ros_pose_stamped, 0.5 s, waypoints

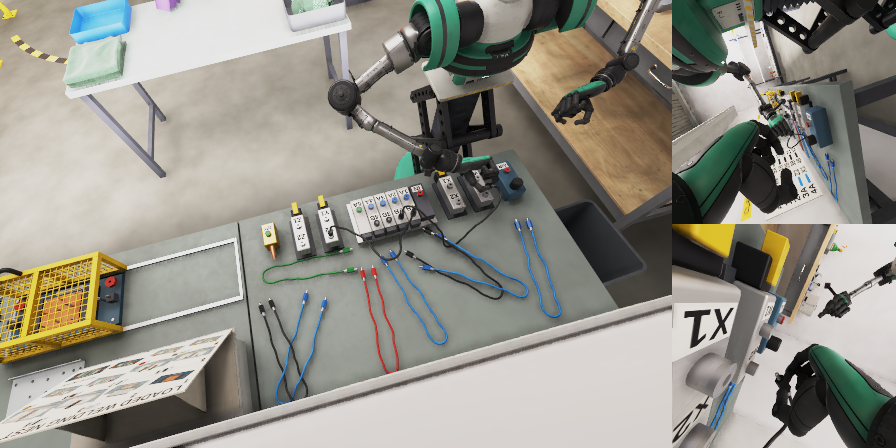R 444 -119 111, 87 38 -31, -40 92 0, 2, tips 18 34 107, 18 57 108, 6 45 62, -10 43 55, -22 42 50. L 332 171 167, 80 -43 -42, 47 88 0, 12, tips 17 -28 106, 17 -66 108, 6 -44 74, -10 -40 66, -21 -39 59. Base. Camera 876 -654 992, -46 3 -89, 25 96 -9
right_pose: {position: {x: 0.4442, y: -0.1188, z: 0.1111}, orientation: {x: -0.166, y: 0.792, z: 0.121, w: 0.575}}
right_gripper: {position: 0.0023}
right_thumb: {thumb_x: 0.0184, thumb_y: 0.0338, thumb_z: 0.1067}
right_index: {index_x: 0.0183, index_y: 0.0575, index_z: 0.1082}
right_middle: {middle_x: 0.0065, middle_y: 0.0447, middle_z: 0.0624}
right_ring: {ring_x: -0.0101, ring_y: 0.0435, ring_z: 0.0555}
right_little: {little_x: -0.0220, little_y: 0.0421, little_z: 0.0505}
left_pose: {position: {x: 0.3324, y: 0.1713, z: 0.1666}, orientation: {x: 0.206, y: 0.818, z: -0.130, w: 0.522}}
left_gripper: {position: 0.0116}
left_thumb: {thumb_x: 0.0172, thumb_y: -0.0282, thumb_z: 0.1060}
left_index: {index_x: 0.0174, index_y: -0.0660, index_z: 0.1081}
left_middle: {middle_x: 0.0061, middle_y: -0.0436, middle_z: 0.0738}
left_ring: {ring_x: -0.0098, ring_y: -0.0401, ring_z: 0.0657}
left_little: {little_x: -0.0211, little_y: -0.0390, little_z: 0.0592}
base: {forward: 0.0000, left: 0.0000, turn_left: 0.000}

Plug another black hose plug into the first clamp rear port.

right_pose: {position: {x: 0.4442, y: -0.1187, z: 0.1112}, orientation: {x: -0.165, y: 0.793, z: 0.121, w: 0.574}}
right_gripper: {position: 0.0000}
right_thumb: {thumb_x: 0.0187, thumb_y: 0.0422, thumb_z: 0.1026}
right_index: {index_x: 0.0204, index_y: 0.0487, index_z: 0.1035}
right_middle: {middle_x: 0.0065, middle_y: 0.0447, middle_z: 0.0623}
right_ring: {ring_x: -0.0104, ring_y: 0.0428, ring_z: 0.0557}
right_little: {little_x: -0.0216, little_y: 0.0421, little_z: 0.0504}
left_pose: {position: {x: 0.3321, y: 0.1710, z: 0.1664}, orientation: {x: 0.202, y: 0.818, z: -0.128, w: 0.522}}
left_gripper: {position: 0.0118}
left_thumb: {thumb_x: 0.0173, thumb_y: -0.0279, thumb_z: 0.1062}
left_index: {index_x: 0.0179, index_y: -0.0662, index_z: 0.1082}
left_middle: {middle_x: 0.0063, middle_y: -0.0435, middle_z: 0.0740}
left_ring: {ring_x: -0.0099, ring_y: -0.0407, ring_z: 0.0654}
left_little: {little_x: -0.0213, little_y: -0.0393, little_z: 0.0586}
base: {forward: 0.0000, left: 0.0008, turn_left: 0.000}
